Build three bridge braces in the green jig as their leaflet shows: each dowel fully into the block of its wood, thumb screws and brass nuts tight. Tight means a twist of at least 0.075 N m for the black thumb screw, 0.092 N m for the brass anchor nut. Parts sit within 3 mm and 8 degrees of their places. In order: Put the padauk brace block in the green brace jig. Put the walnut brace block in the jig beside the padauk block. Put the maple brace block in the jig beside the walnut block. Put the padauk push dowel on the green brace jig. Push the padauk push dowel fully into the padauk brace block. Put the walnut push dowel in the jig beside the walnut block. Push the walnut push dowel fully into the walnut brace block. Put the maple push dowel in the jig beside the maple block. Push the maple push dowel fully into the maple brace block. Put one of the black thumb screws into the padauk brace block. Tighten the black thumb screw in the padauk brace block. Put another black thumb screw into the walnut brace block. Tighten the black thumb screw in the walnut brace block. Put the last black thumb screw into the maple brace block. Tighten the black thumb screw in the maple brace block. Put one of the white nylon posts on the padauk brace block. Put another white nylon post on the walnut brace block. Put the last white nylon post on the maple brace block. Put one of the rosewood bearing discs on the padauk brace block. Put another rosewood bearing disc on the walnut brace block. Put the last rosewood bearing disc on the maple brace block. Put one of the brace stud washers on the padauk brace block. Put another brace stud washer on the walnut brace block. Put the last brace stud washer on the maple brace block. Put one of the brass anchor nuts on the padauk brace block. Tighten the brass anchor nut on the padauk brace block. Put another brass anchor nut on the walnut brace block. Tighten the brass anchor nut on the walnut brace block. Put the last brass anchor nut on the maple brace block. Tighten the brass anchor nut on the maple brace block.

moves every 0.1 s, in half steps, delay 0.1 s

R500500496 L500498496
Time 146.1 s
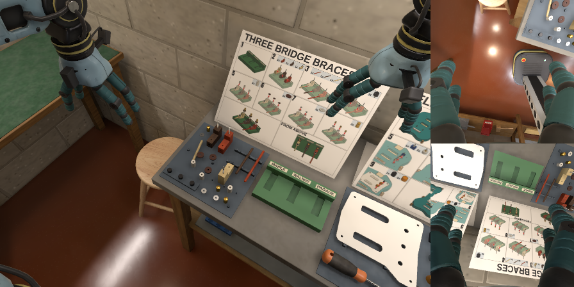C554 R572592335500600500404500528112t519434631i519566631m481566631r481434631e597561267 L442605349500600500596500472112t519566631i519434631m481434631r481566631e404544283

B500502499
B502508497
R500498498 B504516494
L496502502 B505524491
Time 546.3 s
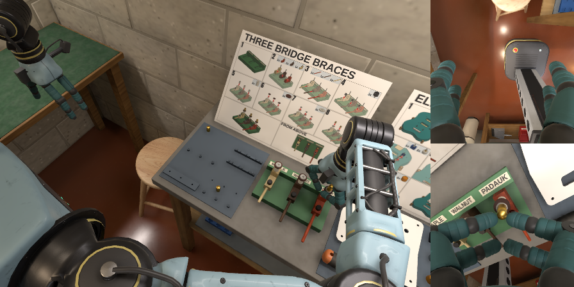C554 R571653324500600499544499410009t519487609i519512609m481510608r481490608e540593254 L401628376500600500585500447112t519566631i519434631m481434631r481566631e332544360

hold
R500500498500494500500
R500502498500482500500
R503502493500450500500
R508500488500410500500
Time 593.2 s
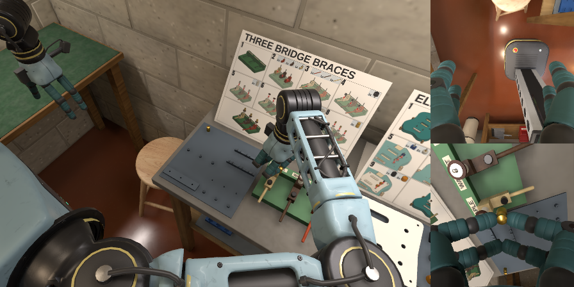C554 R542649340499600500426499433007t519488609i519512609m481506608r481494608e540592263 L401628376500600500585500447112t519566631i519434631m481434631r481566631e332544361

R565498490502430498500
R543508493500454498500
R523512495500472498500
hold
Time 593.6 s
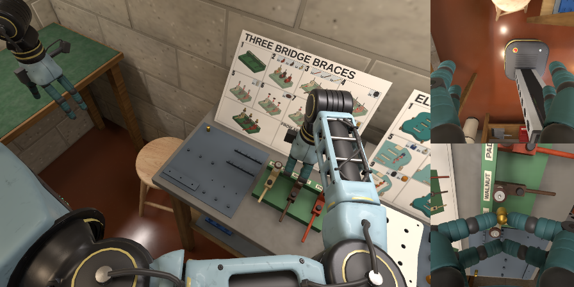C554 R554648338499600500461500408007t519488609i519512609m481506608r481494608e540591262 L401628376500600500585500447112t519566631i519434631m481434631r481566631e332544360

hold
hold
hold
hold
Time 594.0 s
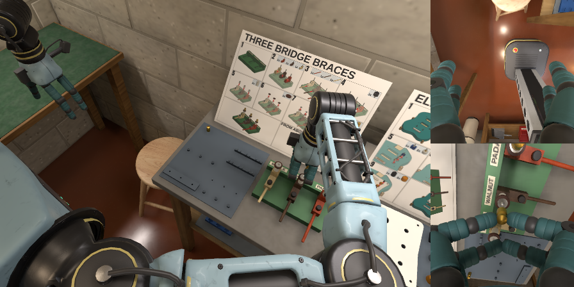C554 R556649337500600500467500406007t519488609i519512609m481506608r481494608e540592263 L401628376500600500585500447112t519566631i519434631m481434631r481566631e332544360

R500502498
R500506498502502498500
R498508498
R498510498
R498512498
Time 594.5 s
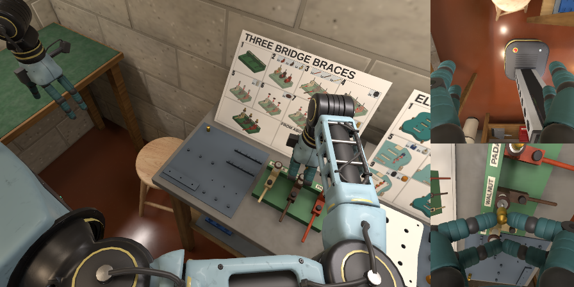C554 R556650337501600500466500406007t519488609i519512609m481506608r481494608e540592262 L401628376500600500585500447112t519566631i519434631m481434631r481566631e332544361

R498512498500500500500
R498512498
R498512498
R498512498
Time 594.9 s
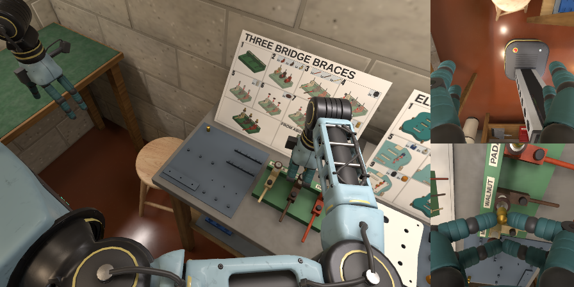C554 R556652337501600500466500406007t519488609i519512609m481506608r481494608e540593262 L401628376500600500585500447112t519566631i519434631m481434631r481566631e332544361

R498510498
R498510498
R500510498
R500510498
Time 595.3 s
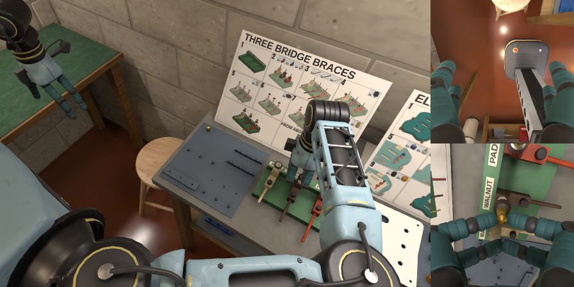C554 R555654337500600500466500406007t519488609i519512609m481506608r481494608e540593262 L401628376500600500585500447112t519566631i519434631m481434631r481566631e332544361

R500508498
R498506498
R498504498
hold
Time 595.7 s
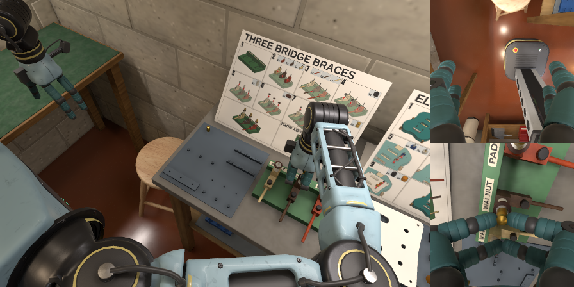C554 R556656337501600500466500406007t519488609i519511609m481506608r481494608e540594262 L401628376500600500585500447112t519566631i519434631m481434631r481566631e332544361

hold
hold
R500500500500512500500
R501502504500530500500e500498508
R506502509500568500500
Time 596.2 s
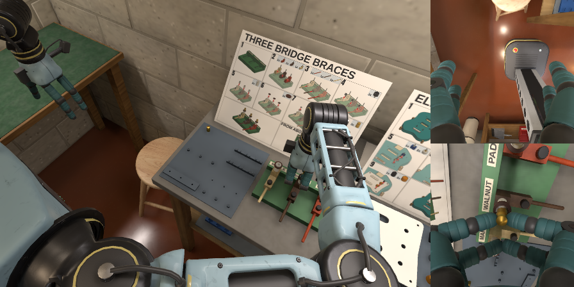C554 R556656338501600500463500407007t519488609i519511609m481506608r481494608e540594263 L401628376500600500585500447112t519566631i519434631m481434631r481566631e332544361

R509500512500606500500
R515500513500634500500
R519502512500646500500e498498521
R523500509502650500500
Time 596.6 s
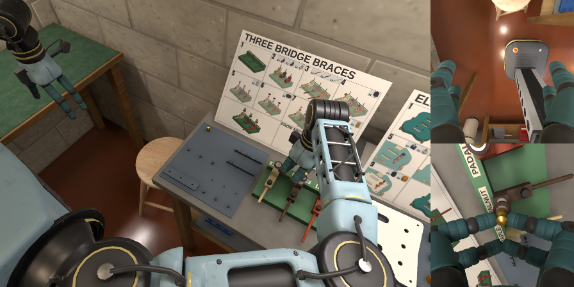C554 R557656340500600499418500443006t519488608i519511609m481506608r481494608e539594265 L401628376500600500585500447112t519566631i519434631m481434631r481566631e332544360

R523500503502652500500
R524500499502652500500
R523500493500652500500
R522500487500652500500
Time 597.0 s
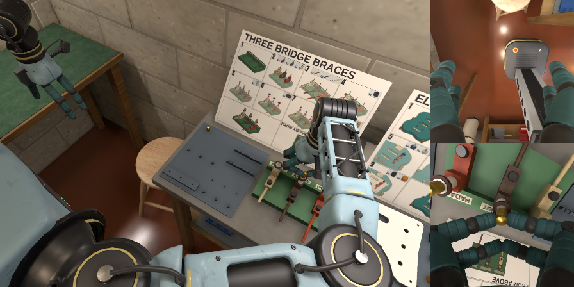C554 R561656341500600500403500525006t519488608i519511609m481506608r481494608e539594267 L401628376500600500585500447112t519566631i519434631m481434631r481566631e332545360

R519500484500652500500
R516500478500654500500e502496491
R511500475500652500500
R505500474500652500500
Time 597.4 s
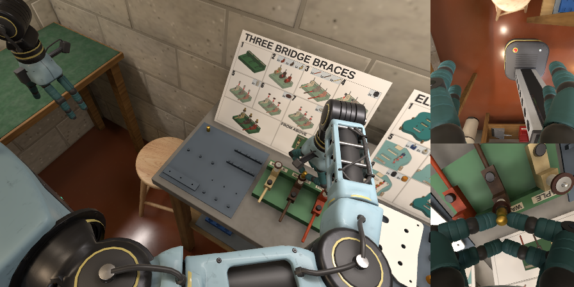C554 R565656338500600499456500590006t519488608i519511609m481506608r481494608e539595267 L401628376500600500585500447112t519566631i519434631m481434631r481566631e332544360

R500500473500652500500
R495500475500652500500
R491500475500652500500
R485500479500652500500
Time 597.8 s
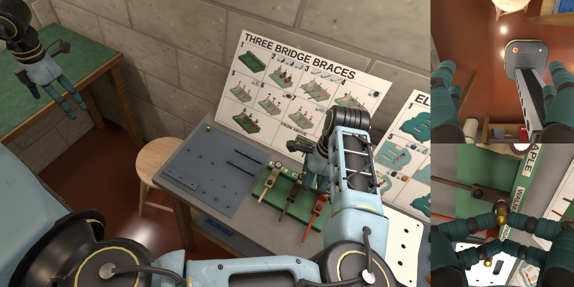C554 R565656334499600500540500592006t519488608i519511609m481506608r481494608e540595263 L401628376500600500585500447112t519566631i519434631m481434631r481566631e332544360

R482500481500652500500e499498478
R479500486500652500500e500496482
R476502491500652500500e501494485
R474502495500654500500
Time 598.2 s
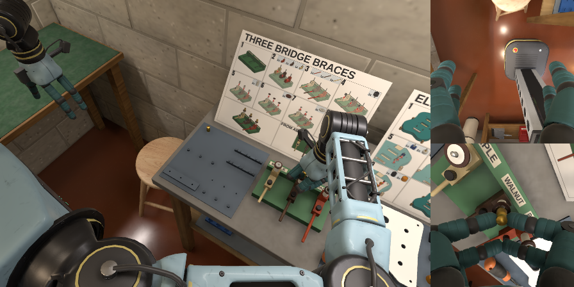C554 R562656331500600500595500530006t519488608i519511609m481506608r481494608e540595259 L401628376500600500585500447112t519566631i519434631m481434631r481566631e332544361

R473500500500654500500
R475500505500652502500
R478500511500650502500
R481500514500640502500
